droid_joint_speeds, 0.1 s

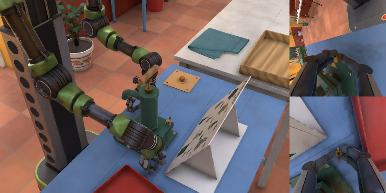R joints -4 15 64 39 -64 106, 576 -128 778, 0 0 -100, -42 -91 0, 8, tips 0 -13 144, 12 11 146, -12 12 146. L joints -7 -13 98 6 -85 -103, 336 77 806, -23 -69 -69, 24 65 -72, 6, tips 0 12 144, 12 -9 144, -12 -14 146. Torso joints 710. Base. Camera 953 -737 1737, -43 64 -64, 84 55 -1

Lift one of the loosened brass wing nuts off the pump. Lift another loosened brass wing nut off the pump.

[0.00, 0.00, 0.00, 0.00, 0.00, 0.00, 1.00, 0.000, 0.000, 0.000, 0.000, 0.000, 0.000, 0.000, 0.000, 0.000, 0.26, 0.06, -0.17, 0.24, -0.15, 0.23, 1.00, 0.000, 0.000, 0.000, 0.000, 0.000, 0.000, 0.000, 0.000, 0.000, 0.000, 0.000, 0.000, 0.00]
